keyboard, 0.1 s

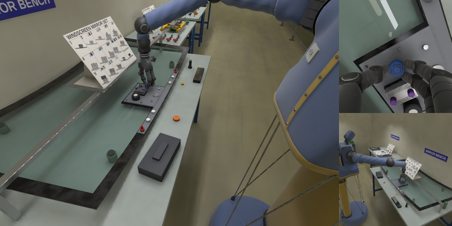R -150 622 1084, 0 100 -1, 66 -1 -75, 26, tips 0 -24 176, 15 25 178, -15 24 178. Base. Camera 701, 0 63 78, 100 0 0

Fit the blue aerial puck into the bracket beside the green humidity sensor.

> f1 x15
